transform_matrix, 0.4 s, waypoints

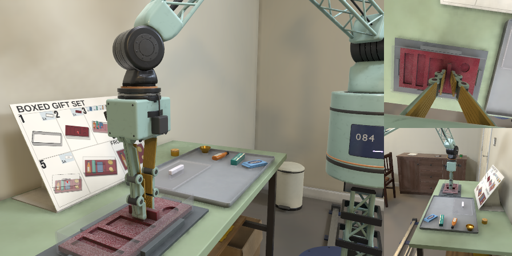R 857 -449 49, 0 0 -100, -100 -2 0, 18. Base. Camera 1323 -53 328, -85 -49 -17, -50 87 -1
matrix: 0.017 -1.000 0.001 0.857 -1.000 -0.017 -0.004 -0.449 0.004 -0.001 -1.000 0.049; gripper: 0.018
base: 0.000 0.000 0.000

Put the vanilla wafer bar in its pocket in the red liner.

matrix: 0.021 -1.000 0.002 0.848 -1.000 -0.021 -0.004 -0.446 0.004 -0.002 -1.000 0.086
